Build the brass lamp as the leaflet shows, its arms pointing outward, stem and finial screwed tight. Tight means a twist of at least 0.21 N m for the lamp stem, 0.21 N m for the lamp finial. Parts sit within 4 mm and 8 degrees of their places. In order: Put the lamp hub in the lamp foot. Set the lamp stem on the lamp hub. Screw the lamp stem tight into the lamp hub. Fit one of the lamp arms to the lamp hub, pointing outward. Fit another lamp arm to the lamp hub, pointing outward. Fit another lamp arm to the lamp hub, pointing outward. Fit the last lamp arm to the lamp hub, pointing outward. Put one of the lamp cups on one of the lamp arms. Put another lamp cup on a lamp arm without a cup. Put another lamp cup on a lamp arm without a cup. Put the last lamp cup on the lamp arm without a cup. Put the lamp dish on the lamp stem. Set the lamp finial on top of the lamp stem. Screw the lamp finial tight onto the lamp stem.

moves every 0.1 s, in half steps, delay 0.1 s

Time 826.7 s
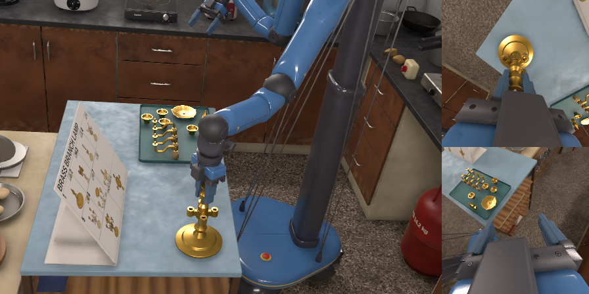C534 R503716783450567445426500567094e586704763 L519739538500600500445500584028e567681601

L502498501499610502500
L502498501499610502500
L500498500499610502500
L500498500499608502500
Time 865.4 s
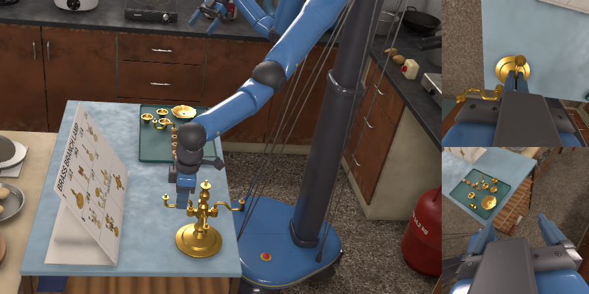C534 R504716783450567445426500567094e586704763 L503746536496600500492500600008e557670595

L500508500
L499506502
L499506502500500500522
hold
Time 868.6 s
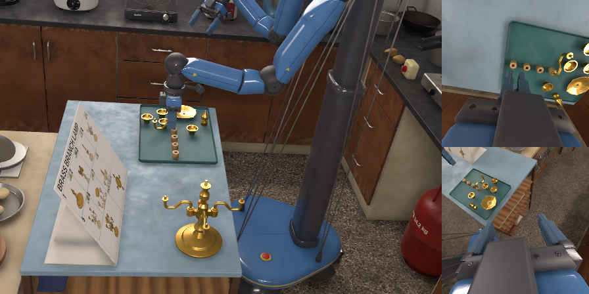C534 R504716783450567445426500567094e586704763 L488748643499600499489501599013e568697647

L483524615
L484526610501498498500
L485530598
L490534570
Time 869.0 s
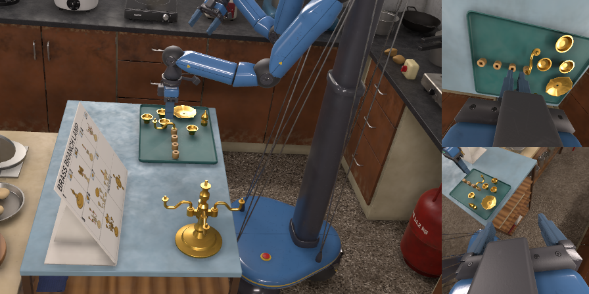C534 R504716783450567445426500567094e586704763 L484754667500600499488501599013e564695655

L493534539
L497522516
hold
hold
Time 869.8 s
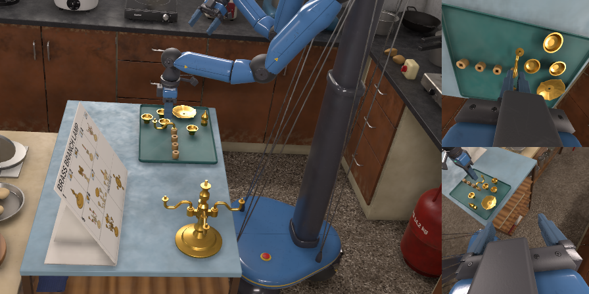C534 R504716783450567445426500567094e586704763 L483760675500600500488500599013e561693659

L500510500
L500510500
L500510500
L501510498
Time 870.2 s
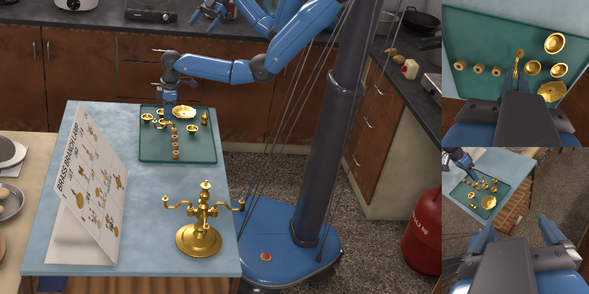C534 R504716783450567445426500567094e586704763 L483763675500600500488500599013e560693659

L500510500
L500512500502502501500
L502510501
L503510500500500500500
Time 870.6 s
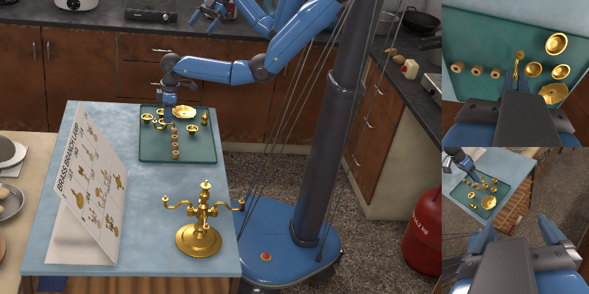C534 R504716783450567445426500567094e586704763 L483765675500600500489500599013e560693659

L500510500
L500510500
L500512500
L500512500
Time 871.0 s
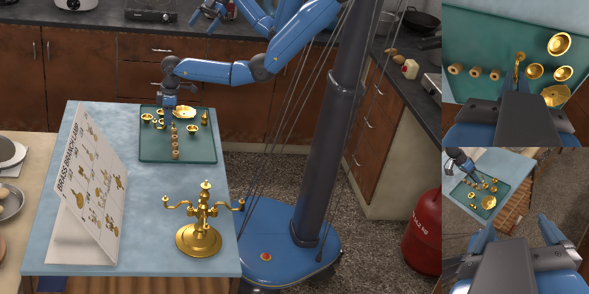C534 R504716783450567445426500567094e586704763 L483768675500600500489500599013e560692659

L500510500
L500510500
L500510500
L500510500
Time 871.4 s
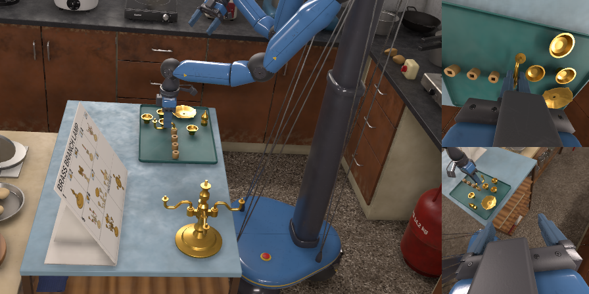C534 R504716783450567445426500567094e586704763 L483770675500600500489500599013e559692659

L500510500
L500508500
L500506500
hold
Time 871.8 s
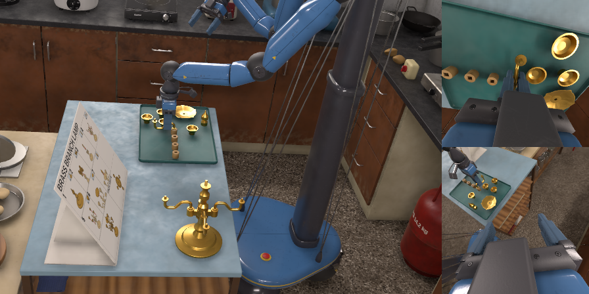C534 R504716783450567445426500567094e586704763 L483772675500600500489500599013e558692659

hold
L500498500500500500495
hold
L500500500500500500495
hold
L501500498500500500497
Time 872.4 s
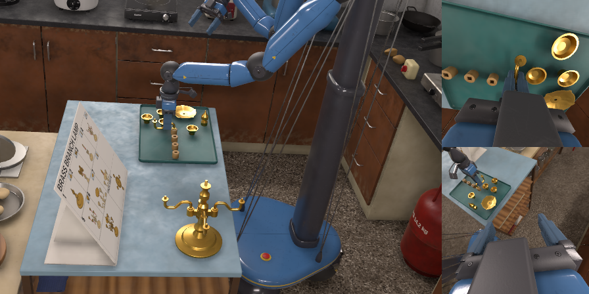C534 R504716783450567445426500567094e586704763 L483772675500600500489500599008e558691659

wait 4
L502500501500500500497
hold
hold
L500474500
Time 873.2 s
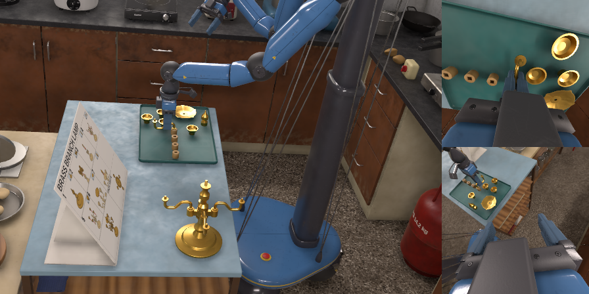C534 R504716783450567445426500567094e586704763 L483772675500600500489500599008e558692659

L503448497500502500500
L508442475500510500500
L515448449500518500500
L522458419500528500500
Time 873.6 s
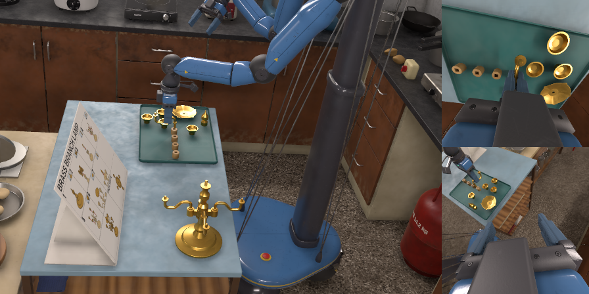C534 R503716783450567445426500567094e586704763 L484764673500600500492500600008e562694658

L529470396500538500500
L532474385500542500500
L532474383499544502500
L532476383499544502500
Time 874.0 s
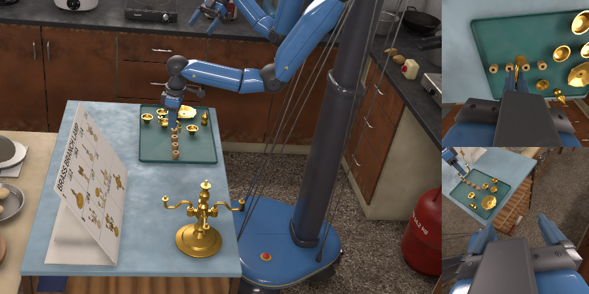C534 R504716783450567445426500567094e586704763 L489756652499600501518499598008e570698650

L531476384500544500500
L531474384500544500500
L532474383499544502500
L532476383499544502500
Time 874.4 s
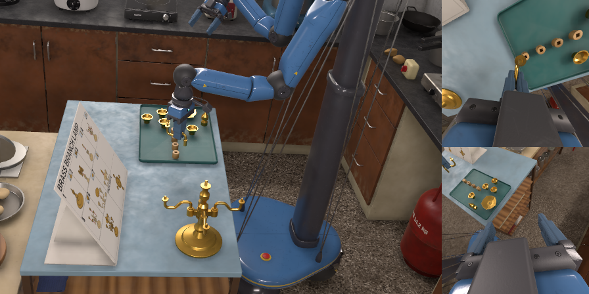C534 R504716783450567445426500567094e586704763 L496750627498600502550499587008e575699643

L532476383498542499500
L532474383498542499500
L532474383499544502500
L532476383499544502500
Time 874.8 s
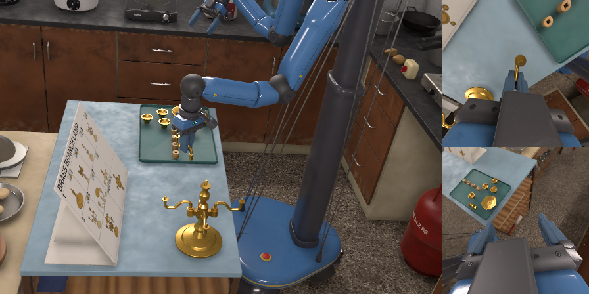C534 R504716783450567445426500567094e586704763 L503745602499600503575499566008e575698635

L532474383500544500500
L534474384500544500500
L532474385500542500500
L531480390500540500500
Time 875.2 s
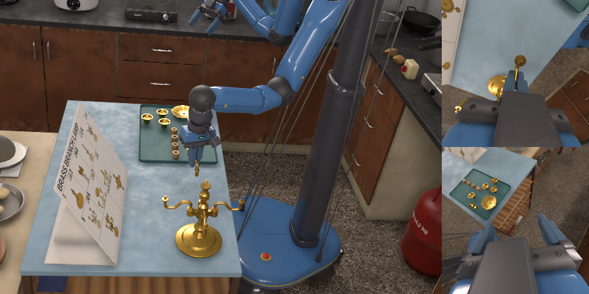C534 R504716783450567445426500567094e586704763 L511740576499600504593500537008e572695624

L528486400500536500500
L519504429500526500500
L511518459499516502500
L506514484497508500500
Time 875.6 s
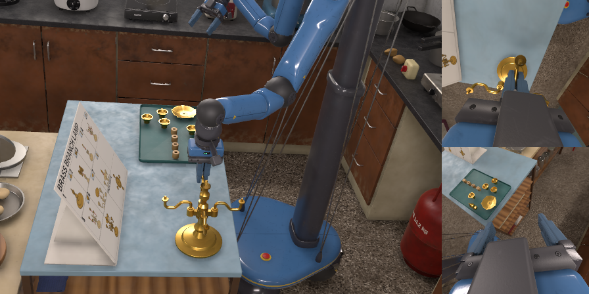C534 R504716783450567445426500567094e586704763 L516738555500600505599500512008e569688611

hold
L499498502
hold
L500500500
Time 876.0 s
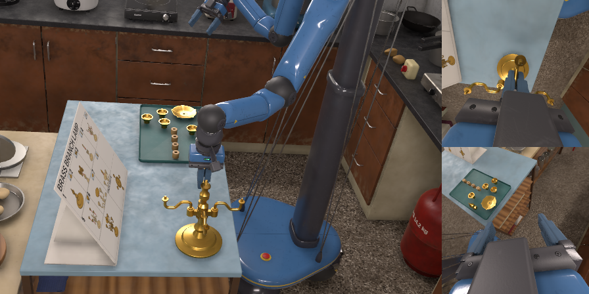C534 R504716783450567445426500567094e586704763 L517740553500600504600500508008e569688610

L500504500
L502508501
L502510501
L500510500500498500500
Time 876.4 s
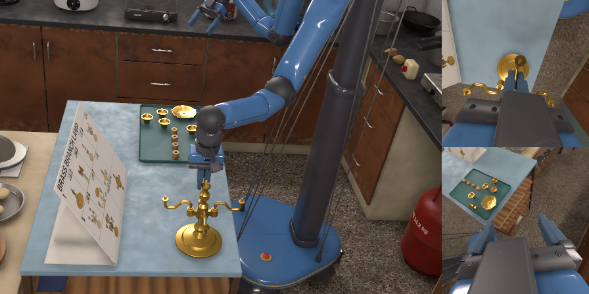C534 R504716783450567445426500567094e586704763 L517741553500600504600500508008e569688611

L500510500
L500508500
L502510501
L500510500
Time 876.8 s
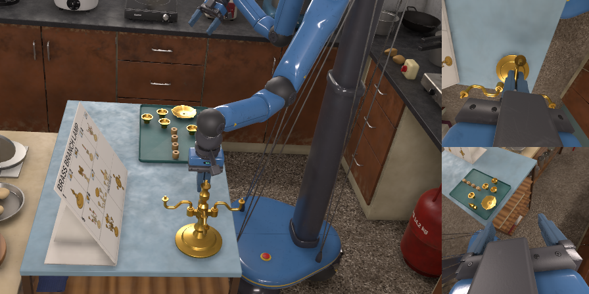C534 R504716783450567445426500567094e586704763 L517743553500600504600500509008e569688611

L500510500
L500508500
L500508500
L500508500
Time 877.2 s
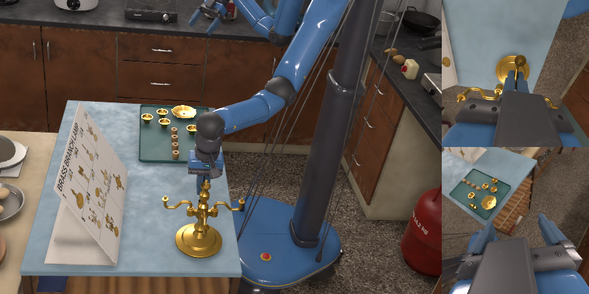C534 R504716783450567445426500567094e586704763 L517746553500600504600500509008e570688611

L500510500
L500510500
hold
L500506500502500501522
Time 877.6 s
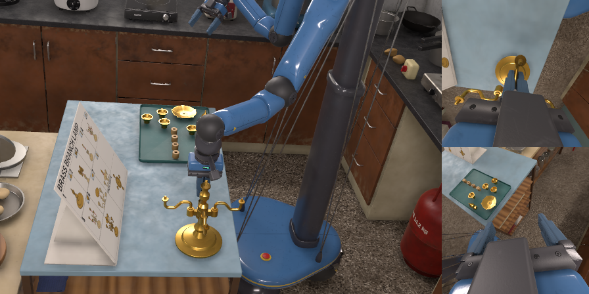C534 R504716783450567445426500567094e586704763 L517747553500600504600500509008e570688611

hold
hold
hold
L500502500
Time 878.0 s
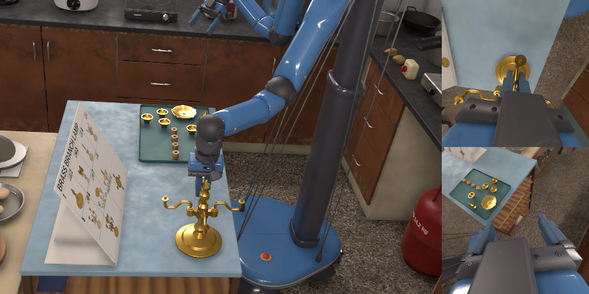C534 R504716783450567445426500567094e586704763 L517748553499600504600500509020e570688611

hold
hold
hold
hold
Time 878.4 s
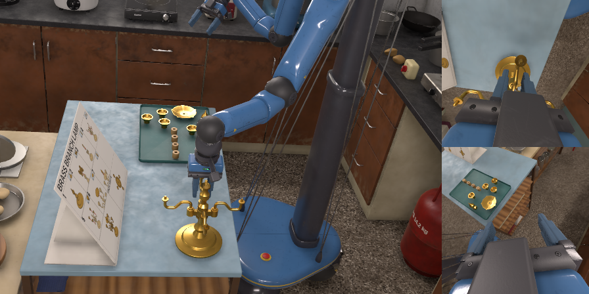C534 R504716783450567445426500567094e586704763 L517748553499600505600500509030e570688611

L499470504
L500442513499500502500
L496436541497500503500
L494448574
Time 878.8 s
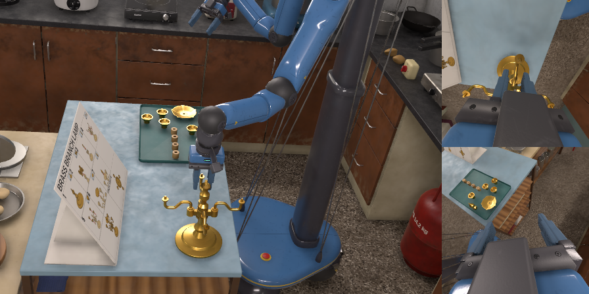C534 R503716783450567445426500567094e586704763 L517740555498600504600502509030e570689612

L492472601502498501500
L489494617503496503530
L490508623503496503500
L491516624505498504500
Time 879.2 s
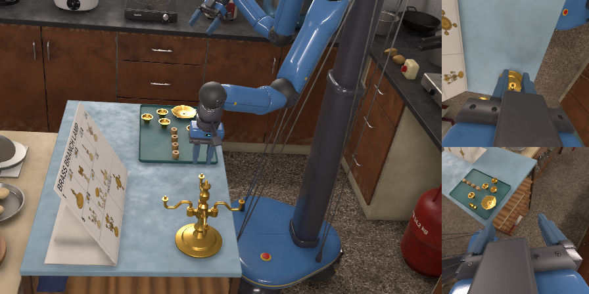C534 R504716783450567445426500567094e586704763 L515735578496600504599504511030e575696624

L491518624506498502500
L491518624507498501500
L491516624507498501500
L490516626507496498500
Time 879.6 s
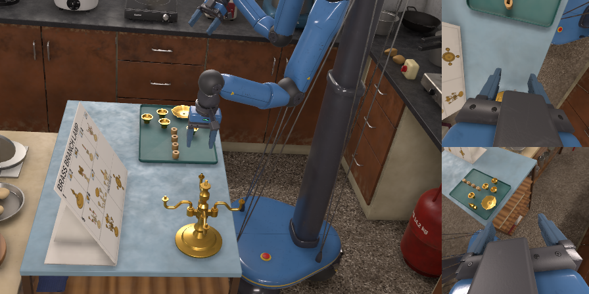C534 R504716783450567445426500567094e586704763 L513738605494600507599505513060e582701637

L490518626508496497500
L491518624508498497500
L491516624507498498500
L491516624505496497500
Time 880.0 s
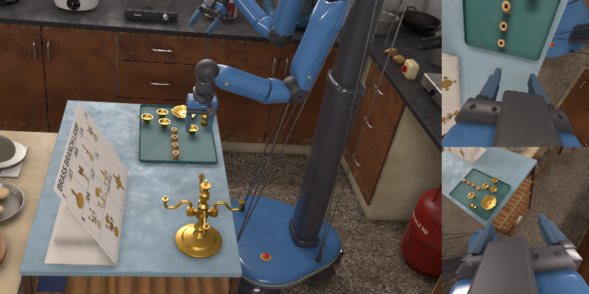C534 R504716783450567445426500567094e586704763 L511742632496599511599502515060e587703645

L491516624505496497500
L493518625507498498500
L492526623506498500500
L490536616504498501500
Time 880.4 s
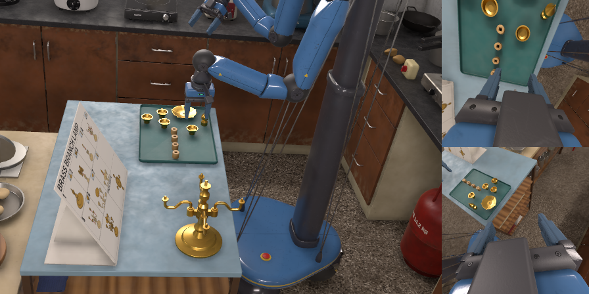C534 R504716783450567445426500567094e586704763 L509746659498599514598500518060e588703649

L492556601504498501500
L495572580504498501500
L497570547
L500556518503498500500
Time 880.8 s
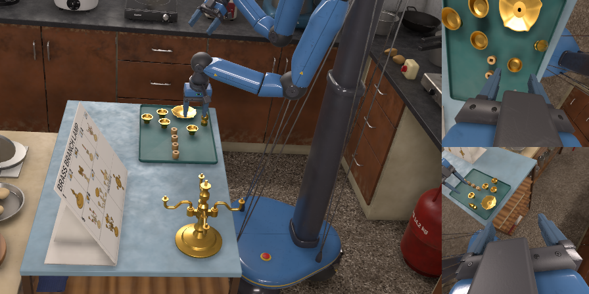C534 R504716783450567445426500567094e586704763 L507759679497599516598499519060e587703653

L500532506
hold
hold
hold
L497520500
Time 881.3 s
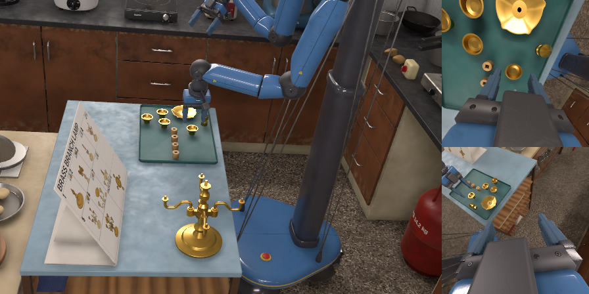C534 R504716783450567445426500567094e586704763 L507764680497599517598499520060e587703653

L496540502500500503492
L497544500
L500538500
L500522500
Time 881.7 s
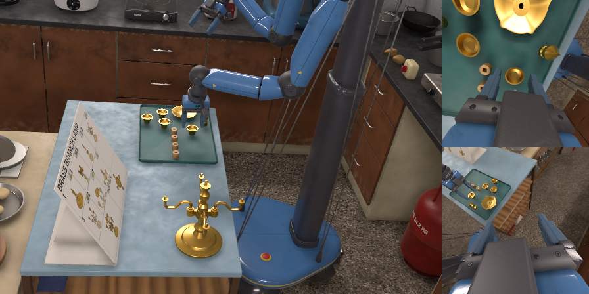C534 R504716783450567445426500567094e586704763 L507771680496598517598500520060e586702653

L501506498500500500492
L500500500
L500500500500500500492
hold
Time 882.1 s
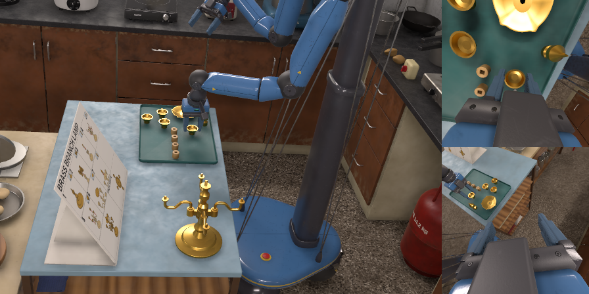C534 R504716783450567445426500567094e586704763 L506774680496598517598500520044e585702653

L500498500500500500492
L501494498
L502476489500496500500
L502454473500490500500
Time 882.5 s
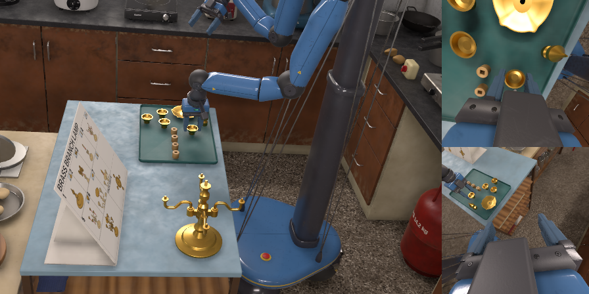C534 R504716783450567445426500567094e586704763 L506774680497598517598500520043e586702653

L505444441500478500500
L507444409500468500500
L509450392500462500500
L508452386498460499500
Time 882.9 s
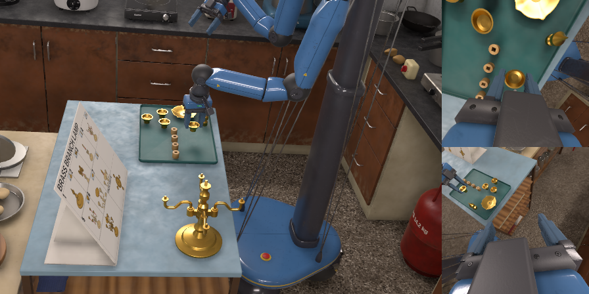C534 R504716783450567445426500567094e586704763 L507763668493598517594500535043e591703651

L510454384498458499500
L507454385498458499500
L508454386498460499500
L508454386498460499500
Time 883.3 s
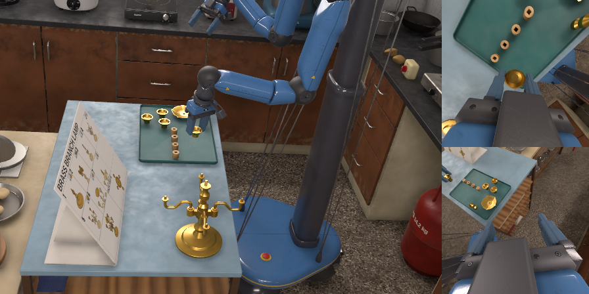C534 R504716783450567445426500567094e586704763 L509752642489598514578500562043e594704648

L510454384498458499500
L508454383499458502500
L508454383499460502500
L507452385498460499500
